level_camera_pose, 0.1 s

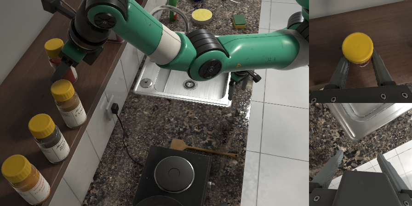R 289 1130 963, 0 100 0, 78 0 62, 80. L -242 469 492, -59 78 22, 36 0 93, 42. Base. Camera 1224, -7 77 63, 100 8 0
R572782491500600500578500562080 L440617373441578522536500593042 B500500500

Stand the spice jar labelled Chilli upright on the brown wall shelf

R572783491 L440619373441578523536500593032
